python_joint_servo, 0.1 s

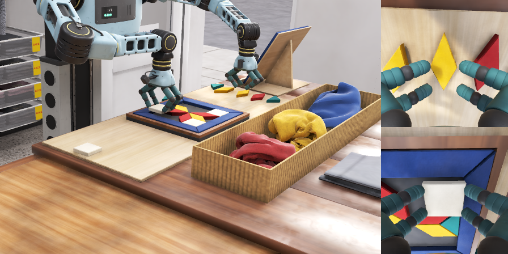R joints 66 31 -88 113 -113 88 82, 367 -55 45, 0 0 -100, -100 -1 0, 48, tips 19 -32 116, 19 32 116, -19 32 116, -19 -32 117. L joints 47 78 -66 106 -103 75 30, 411 386 31, 0 0 -100, 100 3 0, 32, tips 19 24 109, 19 -24 109, -19 -24 109, -19 24 109. Torso joints 675. Base. Camera 1428 -1368 594, -55 77 -34, 80 60 5
right.servo_j([1.156, 0.544, -1.543, 1.978, -1.970, 1.537, 1.427])
right.gripper.move(0.048)
right.move_thumb(0.019, -0.032, 0.116)
right.move_index(0.019, 0.032, 0.116)
right.move_middle(-0.019, 0.032, 0.116)
right.move_ring(-0.019, -0.032, 0.117)
left.servo_j([0.820, 1.359, -1.154, 1.851, -1.803, 1.304, 0.523])
left.gripper.move(0.032)
left.move_thumb(0.019, 0.024, 0.109)
left.move_index(0.019, -0.024, 0.109)
left.move_middle(-0.019, -0.024, 0.109)
left.move_ring(-0.019, 0.024, 0.109)
torso.move(0.675)
base.move(0.000, 0.000, 0.000)

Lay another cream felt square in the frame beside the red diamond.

right.servo_j([1.151, 0.523, -1.528, 1.905, -1.895, 1.552, 1.373])
right.gripper.move(0.033)
right.move_thumb(0.019, -0.029, 0.115)
right.move_index(0.019, 0.027, 0.116)
right.move_middle(-0.019, 0.027, 0.115)
right.move_ring(-0.019, -0.027, 0.115)
left.servo_j([0.805, 1.346, -1.164, 1.831, -1.816, 1.281, 0.510])
left.move_thumb(0.019, 0.025, 0.109)
left.move_index(0.019, -0.023, 0.109)
